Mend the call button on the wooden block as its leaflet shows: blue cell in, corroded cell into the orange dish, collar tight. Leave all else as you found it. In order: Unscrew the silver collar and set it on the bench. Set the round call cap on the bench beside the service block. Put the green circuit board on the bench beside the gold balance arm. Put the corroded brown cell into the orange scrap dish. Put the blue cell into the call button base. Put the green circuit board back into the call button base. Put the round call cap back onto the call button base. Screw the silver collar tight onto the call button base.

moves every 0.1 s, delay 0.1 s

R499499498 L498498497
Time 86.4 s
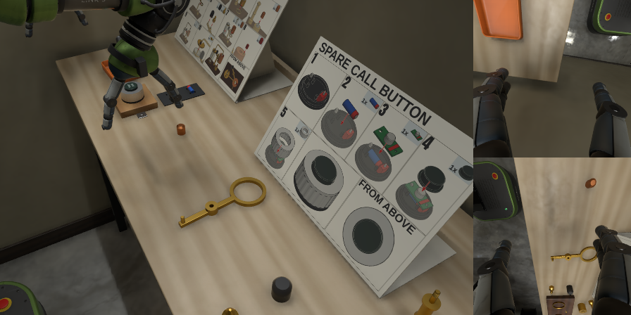C543 R456628416501600499584500554126t500425646i512574647m488574647e409543372 L378636525500600499415499447126t500575645i512426647m488426647e342542473

hold
R499498498500501500500 L499498497500501500500
R498498498500502500500 L500497496500503500500
R498498498500503500500 L501497494500505500500
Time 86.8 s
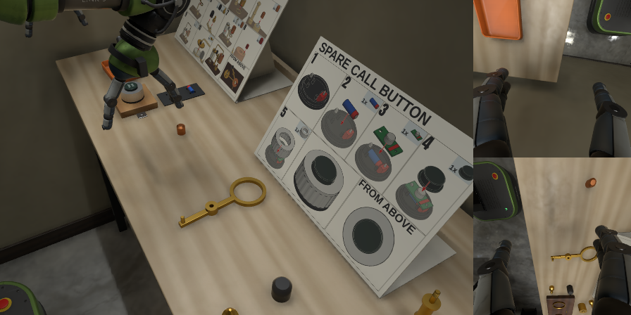C543 R456628416500600499584500554126t500425646i512574647m488574647e409543372 L378636524500600499415499448126t500575645i512426647m488426647e342542473

R498499498500505500500 L501497492500507500500
R498498498500506500500t500501500i500499500m500499500 L502498491500508500500
R498498498501508500500 L502498489501511500500
R498498498501509500500 L504498488501512500500
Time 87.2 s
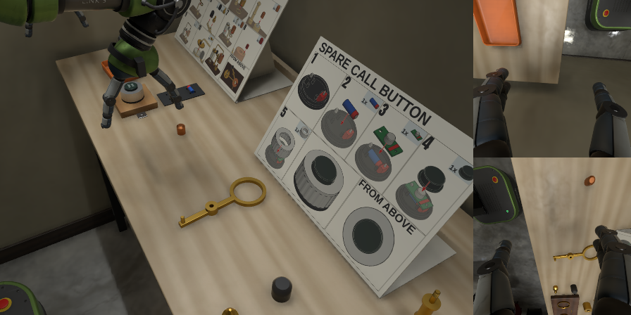C543 R456628416500600499587500548126t500426646i512573647m488573647e409543372 L379636523499600499411499455126t500575645i512426647m488426647e342545471

R498499498500510500500 L503498487500514500500
R497499498500511500500 L504498487500516500500
R496498499500512500500t500503501i500498501m500498501 L503498486500517500500
R496498500500513500500t500506502i500495501m500495501 L503498486500518500500
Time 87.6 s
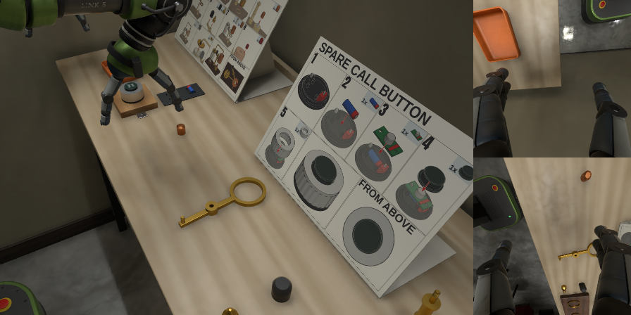C543 R455628417500600499593500537126t500426646i512572647m488572647e409545370 L381636519499600499404499471126t500575645i512426647m488426647e341550465

R496498500500514500500t500502501i500499501m500499501 L504498485500519500500
R495499500500514500500t500505501i500496501m500496501 L504499485500519500500
R495499501501514500500t500499499i500501499m500501499 L504499485500520500500
R495499501501514500500t500504501i500496501m500496501 L504499485501520500500
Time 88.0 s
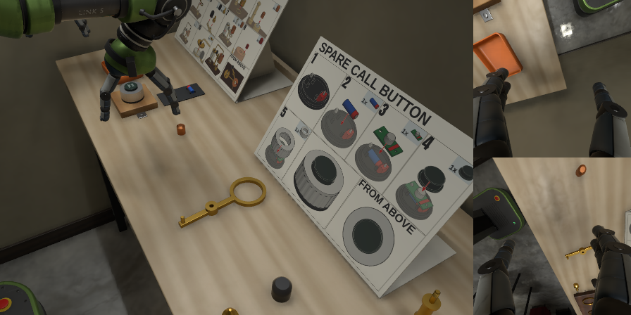C543 R454628417500600499598500521120t500432647i512569648m488569648e407547368 L383635514499600499400499494126t500575645i512426647m488426647e339555459

R495499501501514500500t500499499i500502499m500502499 L503499485501520500500
R494499501500514500500t500505501i500497501m500497501 L503499486500520500500
R494499501500515500500t500498499i500501499m500501499 L502499487500520500500
R493499502500515500500t500504501i500496501m500496501 L501499488500520500500
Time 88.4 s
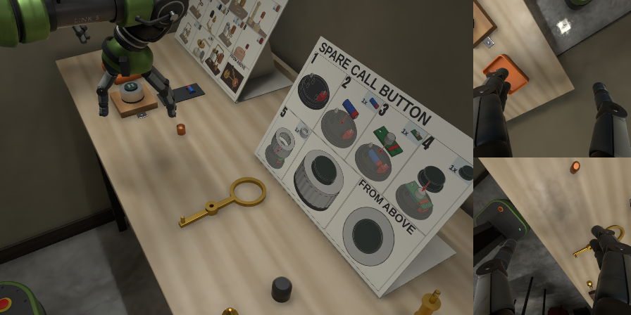C543 R453628418500600499600500504117t500434647i512568648m488568648e405550366 L384635509499600499402499518126t500575645i512426647m488426647e336560452

R493499502500515500500t500498499i500502499m500502499 L500499488500520500500
R493498502500514500500t500505501i500497501m500497501 L500499488500520500500
R493499502500514500500t500498499i500501499m500501499 L500498487500520500500
R493498502501514500500t500505501i500496501m500496501 L499498487501520500500
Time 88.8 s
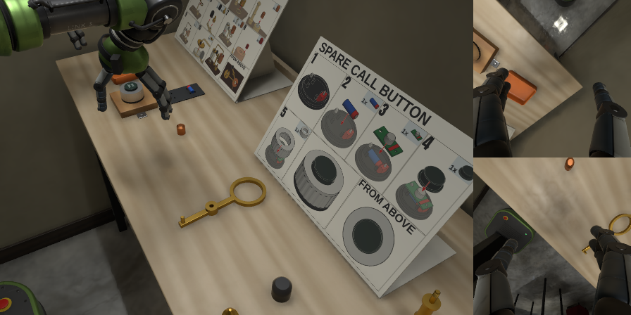C543 R451628419500600499599500486114t500435647i512566648m488566648e402554363 L385635505499600499409499541126t500575645i512426647m488426647e333564447

R492499502501514500500t500497499i500503499m500503499 L498498487500520500500
R492499502501514500500t500504500i500498500m500498500 L498498487500520500500
R491499503500514500500t500497498i500500498m500500498 L497497487500520499500
R490499503500515500500t500504500i500497500m500497500 L496498486500520500500
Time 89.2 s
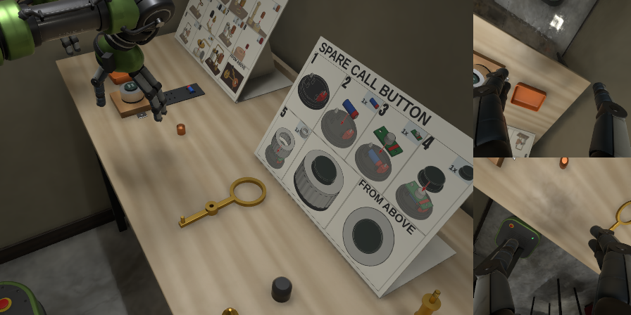C543 R448627420500600499595500468111t500436647i512565648m488565648e398558360 L385635500499600500424499564126t500575645i512426647m488426647e327568440

R489499503500515500500t500497499i500500499m500500499 L495498486500520500500
R487499503500514500500t500498499 L495498486500520500500
R487499503500514500500t500500499i500499500m500499500 L495498487501520499500
R486499503500514500500t500506501i500496501m500496501 L494499487501520500500
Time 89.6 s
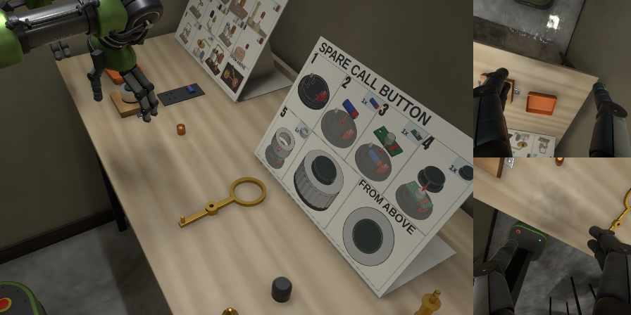C543 R445627422500600499588500452112t500435646i512564647m488564647e394561358 L383634496499600500441499581126t500575645i512426647m488426647e320571434

R485499503501515500500t500502500i500498500m500498500 L494499486500520500500
R485498503501514499500i500501499m500501499 L493498486500519500500
R484498504500514500500t500501500i500501500m500501500 L493498485500519500500
R483498505500514500500t500499500i500500499m500500499 L492498485500520500500
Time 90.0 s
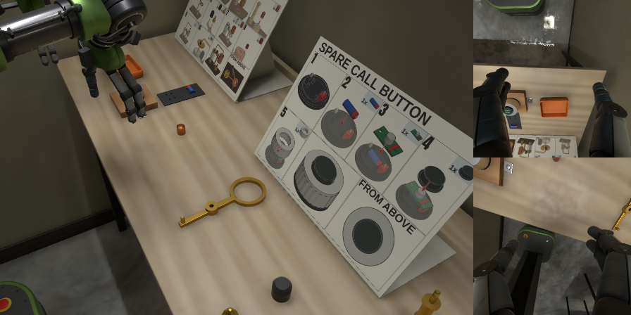C543 R440627423500600499579500439108t500437646i512563647m488563647e389564355 L382634492499600501459499591126t500575645i512426647m488426647e315573430

R481499505500515500500t500502500i500498500m500498500 L491498485500520500500
R480499504501515500500t500505501i500495501m500495501 L491497485500520499500
R479499504501514500500t500501500i500498500m500498500 L490497484500520499500
R479499504500514500500t500499499i500500499m500500499 L490497484500520500500
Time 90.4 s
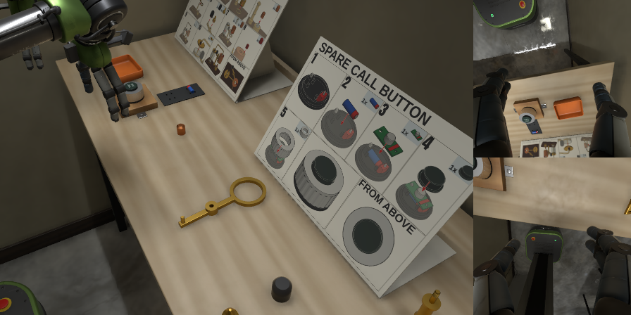C543 R434627425499600499567500426103t500441646i512560647m488560647e384567352 L379633486499600501483499598126t500575645i512426647m488426647e308575425

R479499505500514500500t500500499i500499500m500499500 L489498485500520500500
R478499505500514500500t500505501i500496501m500496501 L489498485500520500500
R477500505500514500500t500502500i500497500m500497500 L488498485500520500500
R477499506500514500500t500500499i500500499m500500499 L488498485500520500500
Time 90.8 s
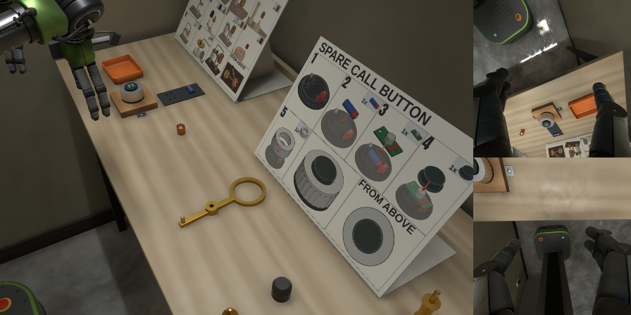C543 R427627426499600499553500415099t500442646i512558647m488558647e377570349 L375633481499600501507499600126t500575645i512426647m488426647e300576421

R476499506501514499500t500501500i500499500m500499500 L487498486500520500500
R476498506501514499500t500499500i500500499m500500499 L487498486500519499500
R476498506500514500500i500499500m500499500 L487498487500518499500
R477498506500513500500t500500499 L487497487500517500500
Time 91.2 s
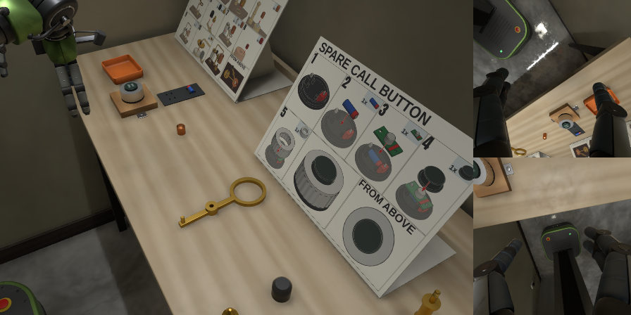C543 R418626429500600499536500407098t500442646i512557646m488557646e370573344 L371632476500600501533499594126t500575645i512426647m488426647e290576415

R478498505500512500500 L488497488500517500500
R479499503501511500500i500499500m500499500 L489497489500516500500
R481499503501510500500t500501500 L490498490500514500500
R483499502500509500500 L491498491500512500500
